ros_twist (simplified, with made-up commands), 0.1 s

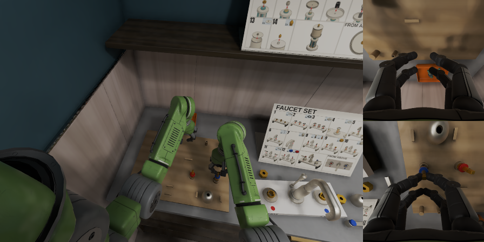R 487 -11 895, 0 0 -100, -16 99 0, 2, tips 18 -7 147, 18 11 147, -18 4 145, -18 -6 145. L 585 181 925, 23 3 -97, -13 99 0, 25, tips 18 20 147, 18 -21 146, -18 -20 146, -18 20 146. Base. Head 20 49. Camera 107 27 1606, 62 22 -75, 34 -94 0

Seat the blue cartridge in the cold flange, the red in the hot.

right_twist: {linear: {x: -0.032, y: -0.082, z: 0.123}, angular: {x: 0.00, y: -0.02, z: -0.08}}
right_gripper: {position: 0.000}
right_thumb: {thumb_x: 0.000, thumb_y: 0.000, thumb_z: 0.000}
right_index: {index_x: 0.000, index_y: 0.000, index_z: 0.000}
right_middle: {middle_x: 0.000, middle_y: 0.000, middle_z: 0.000}
right_ring: {ring_x: 0.000, ring_y: 0.000, ring_z: 0.000}
left_twist: {linear: {x: -0.225, y: -0.139, z: -0.003}, angular: {x: -0.07, y: 0.44, z: -0.01}}
left_gripper: {position: 0.025}
left_thumb: {thumb_x: 0.000, thumb_y: 0.000, thumb_z: 0.000}
left_index: {index_x: 0.000, index_y: 0.000, index_z: 0.000}
left_middle: {middle_x: 0.000, middle_y: 0.000, middle_z: 0.000}
left_ring: {ring_x: 0.000, ring_y: 0.000, ring_z: 0.000}
cmd_vel: {linear: {x: 0.000, y: 0.000}, angular: {z: 0.00}}
head: {pan: 0.00, tilt: 0.00}
